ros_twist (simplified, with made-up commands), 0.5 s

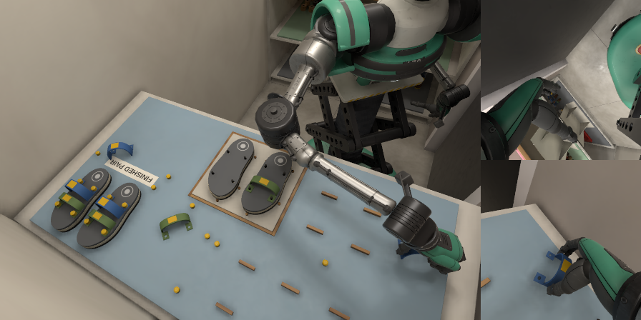R 584 -191 896, 0 -1 -100, 39 92 -1, 68, tips 15 1 125, 24 83 125, 6 85 125, -10 40 63, -21 39 57. L 12 275 653, -77 -19 -61, -25 -78 57, 96, tips 15 12 123, 21 -106 124, 4 -106 125, -13 -107 122, -28 -104 102. Base. Camera 705 -572 1596, -58 5 -81, 23 97 -10

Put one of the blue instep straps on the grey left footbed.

right_twist: {linear: {x: -0.098, y: -0.080, z: 0.086}, angular: {x: 0.00, y: -0.01, z: -0.10}}
right_gripper: {position: 0.054}
right_thumb: {thumb_x: 0.000, thumb_y: 0.001, thumb_z: -0.002}
right_index: {index_x: 0.000, index_y: -0.004, index_z: -0.002}
right_middle: {middle_x: 0.000, middle_y: -0.003, middle_z: 0.000}
right_ring: {ring_x: 0.000, ring_y: 0.002, ring_z: -0.008}
right_little: {little_x: -0.001, little_y: 0.001, little_z: -0.007}
left_twist: {linear: {x: 0.000, y: 0.000, z: 0.000}, angular: {x: 0.00, y: 0.00, z: 0.00}}
left_gripper: {position: 0.096}
left_thumb: {thumb_x: 0.000, thumb_y: 0.000, thumb_z: 0.000}
left_index: {index_x: 0.000, index_y: 0.000, index_z: 0.000}
left_middle: {middle_x: 0.000, middle_y: 0.000, middle_z: 0.000}
left_ring: {ring_x: 0.000, ring_y: 0.000, ring_z: 0.000}
left_little: {little_x: 0.000, little_y: 0.000, little_z: 0.000}
cmd_vel: {linear: {x: 0.000, y: 0.000}, angular: {z: 0.000}}
